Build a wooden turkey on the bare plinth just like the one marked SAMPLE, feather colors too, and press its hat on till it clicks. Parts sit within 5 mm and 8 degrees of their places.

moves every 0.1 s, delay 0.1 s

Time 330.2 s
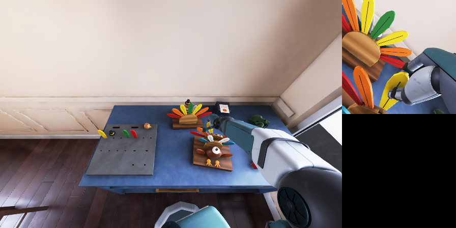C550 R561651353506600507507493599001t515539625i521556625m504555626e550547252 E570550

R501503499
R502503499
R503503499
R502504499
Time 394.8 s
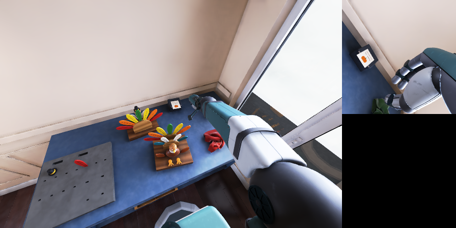C550 R536629375524593529464481591022t515528624i521566625m504565626e541549254 E570550

B453500503
B448500503
B444500503
B441500503
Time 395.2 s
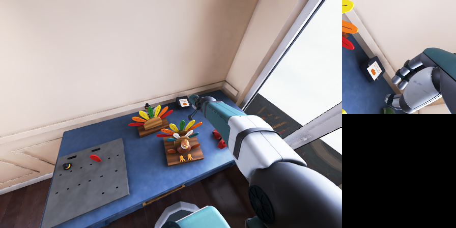C550 R537629375524593529464481591022t515528624i521566625m504565626e541549254 E570550

B438500503
B435500504
B432500504
B430500504
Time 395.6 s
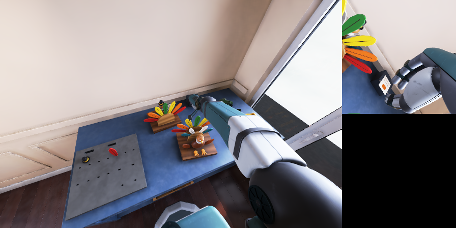C550 R537629375524593529464481591022t515528624i521566625m504565626e541549254 E570550

B428500504
B427499504
B425499504
B425500503
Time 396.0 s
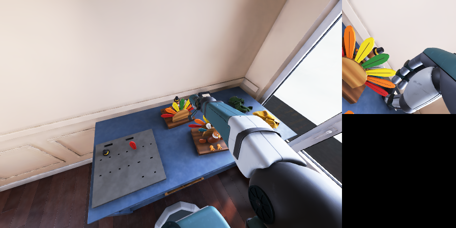C550 R537629375524593529464481591022t515528624i521566625m504565626e541549254 E570550

B425500502
B425500504
B426499504
B426499504
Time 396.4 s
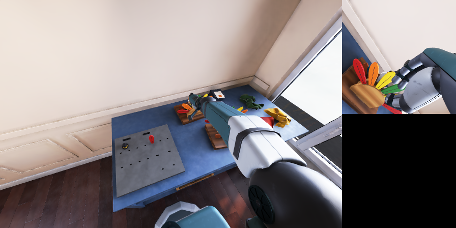C550 R537629375524593529464481591022t515528624i521566625m504565626e541549254 E570550

B428500503
B430500502
B432500504
B434500504
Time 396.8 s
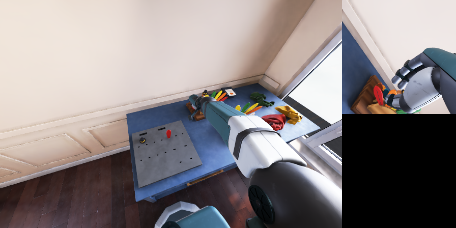C550 R537629375524593529464481591022t515528624i521566625m504565626e541549254 E570550

B437500503
B440500503
B444500504
B447500503
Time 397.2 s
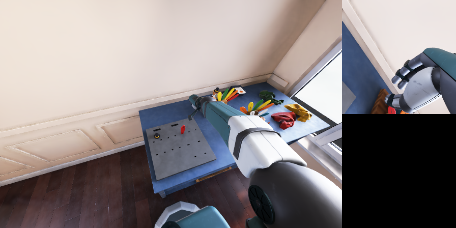C550 R537629375524593529464481591022t515528624i521566625m504565626e541549254 E570550

B451500503
B456500503
B461500502
B465500502
